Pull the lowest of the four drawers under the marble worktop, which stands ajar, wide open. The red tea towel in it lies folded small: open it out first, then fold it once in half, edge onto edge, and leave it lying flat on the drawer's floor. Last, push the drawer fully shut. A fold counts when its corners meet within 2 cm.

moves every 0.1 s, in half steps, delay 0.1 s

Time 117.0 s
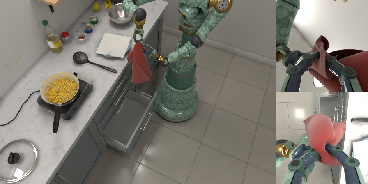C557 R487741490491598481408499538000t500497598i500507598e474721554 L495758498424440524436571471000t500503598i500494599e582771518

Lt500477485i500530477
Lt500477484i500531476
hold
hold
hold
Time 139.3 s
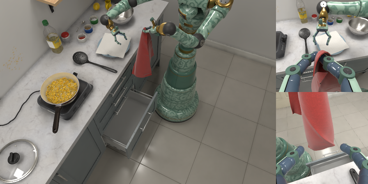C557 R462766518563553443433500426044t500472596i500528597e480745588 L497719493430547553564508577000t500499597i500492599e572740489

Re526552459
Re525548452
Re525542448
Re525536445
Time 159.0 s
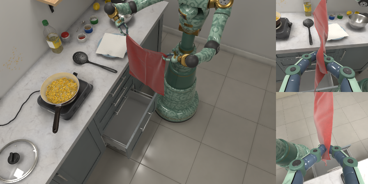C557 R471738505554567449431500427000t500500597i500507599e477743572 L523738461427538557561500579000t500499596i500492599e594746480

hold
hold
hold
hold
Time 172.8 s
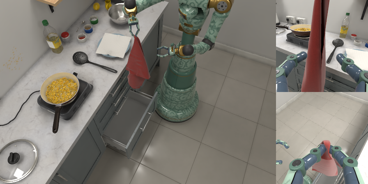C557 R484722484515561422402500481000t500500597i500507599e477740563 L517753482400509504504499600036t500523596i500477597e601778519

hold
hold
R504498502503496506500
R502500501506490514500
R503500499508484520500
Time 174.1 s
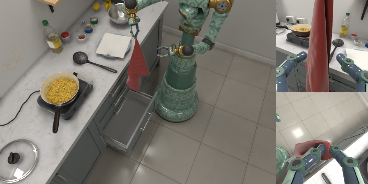C557 R484723484511578438422468446000t500500597i500507599e476732557 L517753482400509504504499600036t500523596i500477597e601778519

R503500499510476528500
R504500500510476528500
R504500500509478525500
R502500501509478525500
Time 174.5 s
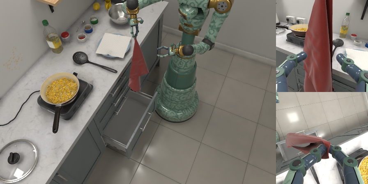C557 R484724484505584446441458431000t500501597i500507599e476729554 L517753482400508504504499600036t500523596i500477597e601778519

R504500502511476526500
R504500500512474524500e498478490
R504500500510472523500
R504500500509472521500e497480496
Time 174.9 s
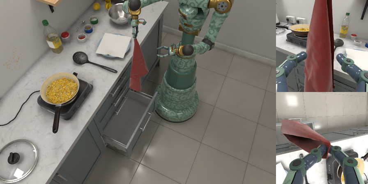C557 R484724484498588453463455419000t500501597i500507599e475725553 L517753482400509504504499600036t500523596i500477597e601778519

R504502500509472521500
R504500500511472522500e499480493
R504500500511472522500
R504500500509472521500e499482497
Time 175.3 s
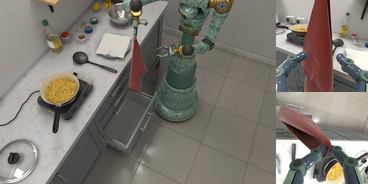C557 R484725483493591459489458410000t500501596i500508599e475721552 L517753482400509504504499600036t500523596i500477597e601778519

R504500500510472519500
R504500502512472520500e500482496
R504502500511472522500
R504500500511472522500e501484494
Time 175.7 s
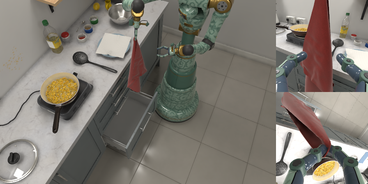C557 R484726483487592464514466407000t500501596i500508599e475717551 L517753482400509504504499600036t500523596i500477597e601778519

R504500500511472522500
R504500502509472521500
R504500500509472521500i500470479
R504502500510472519500
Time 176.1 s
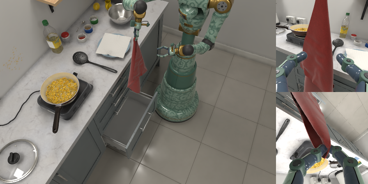C557 R484726483479592468538477411000t500501597i500507599e475715550 L517753482400509504504499600036t500523596i500477597e601778519

R504500500510476519500
R504498502506482514500
R504498502504490509500e499490502
R504498502503496504500
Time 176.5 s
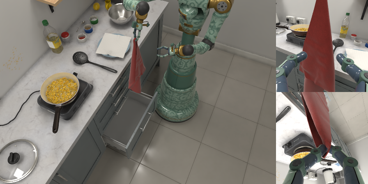C557 R484727483473591469555488417000t500501597i500507599e475714550 L517753482400509504504499600036t500523596i500477597e601778519

hold
hold
hold
hold
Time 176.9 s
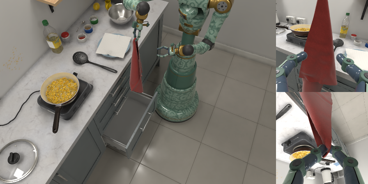C557 R484727483473591470555489417000t500501596i500508599e475713550 L517753482400509504504499600036t500523596i500477597e601778519

hold
hold
hold
hold
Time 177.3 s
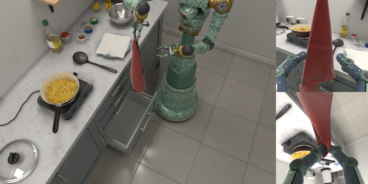C557 R484727483473591470555489417000t500501596i500508599e475713550 L517753482400509504504499600036t500523596i500477597e601778519

hold
hold
hold
hold
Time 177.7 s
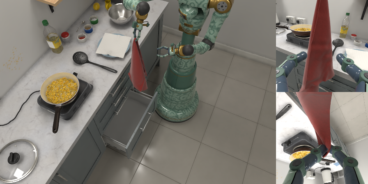C557 R484727483473591470555489417000t500501596i500508599e475713550 L517753482400509504504499600036t500523596i500477597e601778519

hold
hold
hold
hold
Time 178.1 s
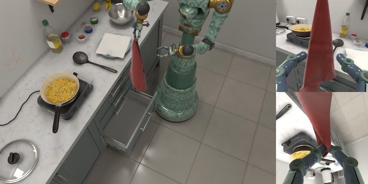C557 R484727483473591470555489417000t500501596i500508599e475713550 L517753482400509504504499600036t500523596i500477597e601778519

hold
hold
hold
hold
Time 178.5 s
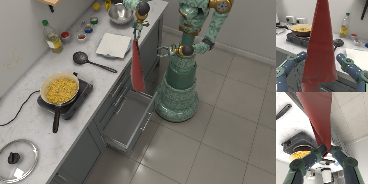C557 R484727483473591470555489417000t500501596i500508599e475713550 L517753482400509504504499600036t500523596i500477597e601778519

hold
hold
hold
hold
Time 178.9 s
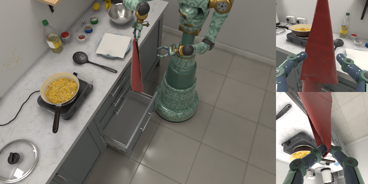C557 R484727483473591470555489417000t500501596i500508599e475713550 L517753482400509504504499600036t500523596i500477597e601778519

hold
hold
hold
hold
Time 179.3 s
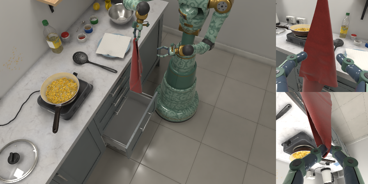C557 R484727483473591470555489417000t500501596i500508599e475713550 L517753482400509504504499600036t500523596i500477597e601778519

hold
hold
hold
hold
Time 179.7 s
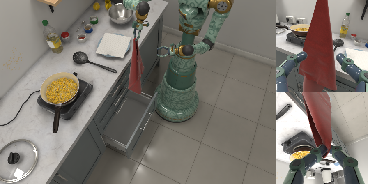C557 R484727483473591470555489417000t500501596i500508599e475713550 L517753482400509504504499600036t500523596i500477597e601778519

hold
hold
hold
hold
R504498502500494500500
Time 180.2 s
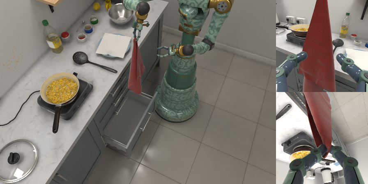C557 R484727483473591470555489417000t500501596i500508599e475713550 L517753482400509504504499600036t500523596i500477597e601778519

R504498502500488500500
R504498502500480500500
R503498504500474500500
R503498504500470500500
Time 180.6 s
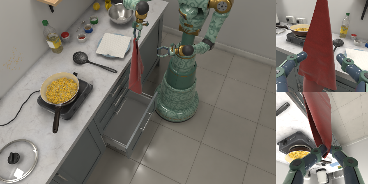C557 R484727483477592467564489424000t500501596i500508599e474714552 L517753482400509504504499600036t500523596i500477597e601778519

R503500504499470502500
R504500502499470502500
R504498502500468500500
R504496502500468500500
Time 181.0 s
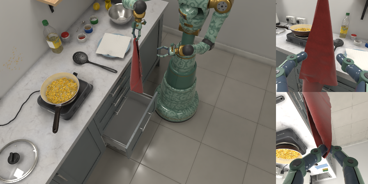C557 R484727483484591462580489441000t500501596i500508599e474714554 L517753482400509504504499600036t500523596i500477597e601778519

R504498502500470500500
R504498502500470500500
R503498504500470500500
R503498504500470500500
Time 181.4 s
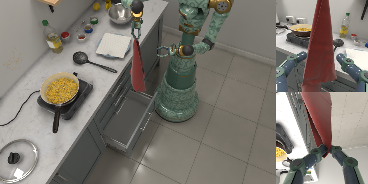C557 R484727483494591460591489461000t500501596i500508599e473715556 L517753482400509504504499600036t500523596i500477597e601778519

R504498502500468500500
R504498502500468500500
R502498501500470500500
R504498502500470500500
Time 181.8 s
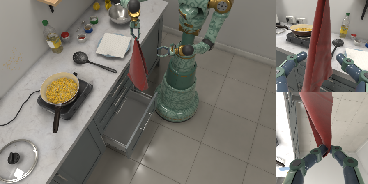C557 R484727484504591460598489484000t500501596i500508599e473716557 L517753482400509504504499600036t500523596i500477597e601778519

R504498502500470500500
R504498502500470500500
R504498502500468500500
R504498502500468500500
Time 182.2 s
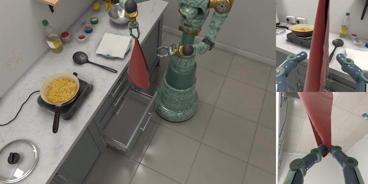C557 R484727484513591461599489506000t500501596i500508599e473716556 L517753482400509504504499600036t500523596i500477597e601778519

R504498502499470502500e501492494
R504498502499470502500
R504498502500470500500
R504498502500470500500
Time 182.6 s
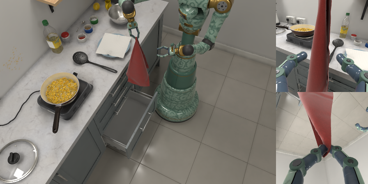C557 R484727484521591465595489529000t500501596i500508599e473715555 L517753482400509504504499600036t500523596i500477597e601778519

R502498501500470500500
R504498502500470500500
R504498502500468500500
R504498500500468500500
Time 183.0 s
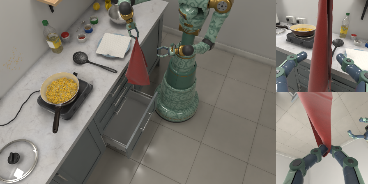C557 R484727484529591471586489550000t500501596i500508599e474715553 L517753482400509504504499600036t500523596i500477597e601778519

R504498500500470500500
R504498502499470502500
R504498502499470502500
R504498502500470500500
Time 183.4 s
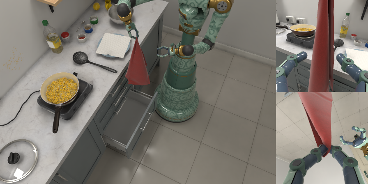C557 R484727484534591478572489569000t500501596i500508599e475715550 L517753482400509504504499600036t500523596i500477597e601778519

R504498502500470500500
R504498502500476500500
R504498500502482501500e506488489
R504498502500486500500
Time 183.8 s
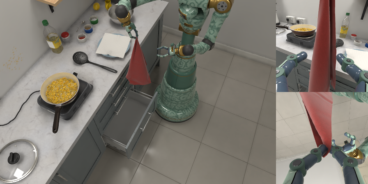C557 R484727484538591486557489582000t500501596i500508599e476714547 L517753482400509504504499600036t500523596i500477597e601777519

R505496503500490500500
R504498502e501490498
Re501490498
R504498502
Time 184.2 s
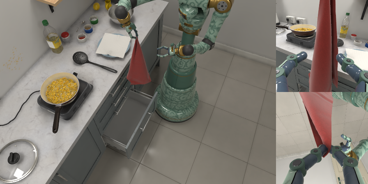C557 R484727484539591488552489585000t500501596i500508599e476712547 L517754482400509504504499600036t500523596i500477597e601778519

hold
hold
hold
hold
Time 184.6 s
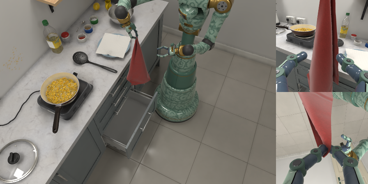C557 R484727484539591488552489585000t500501596i500508599e476712547 L517753482400509504504499600036t500523596i500477597e601777519

hold
hold
hold
hold
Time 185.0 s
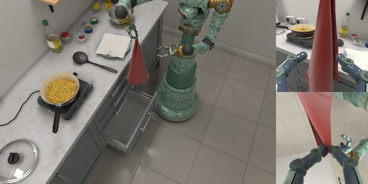C557 R484727484539591488552489585000t500501596i500508599e476712547 L517753482400509504504499600036t500523596i500477597e601777519

hold
hold
hold
hold
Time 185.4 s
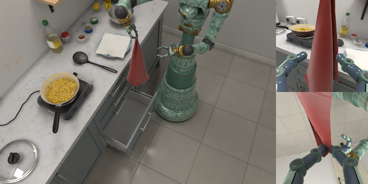C557 R484727484539591488552489585000t500501596i500508599e476712547 L517753482400509504504499600036t500523596i500477597e601777519

hold
Le512498481
Le538492454
Le552484437
Le550476431
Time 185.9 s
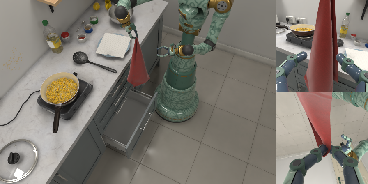C557 R484727484539591488552489585000t500501596i500508599e476712547 L517753482400509504504499600036t500523596i500477597e608776511

Le545470431
Le539462435
Le534458436
Lt500499500i500501500e527456440
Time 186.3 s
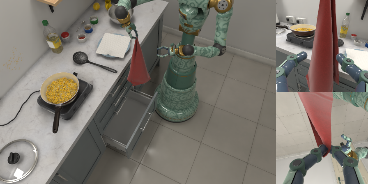C557 R484727484539591488552489585000t500501596i500508599e476712547 L517753482400509504504499600036t500523596i500477597e618768498

L495502509499496502500t500496499i500505499e509476471
L485506519498492504500t500490498i500515497
L472512531498486504500t500495499i500507499
L465516536500482504500t500501501i500499501
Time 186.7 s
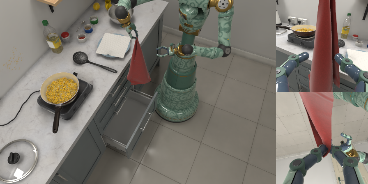C557 R484727484539591488552489585000t500501596i500508599e476712547 L514755484400507500500500600022t500517595i500484596e616770499

L464518538499482506500
L464520538499480506500
L465518536500480504500i500497500
L465518536500482504500
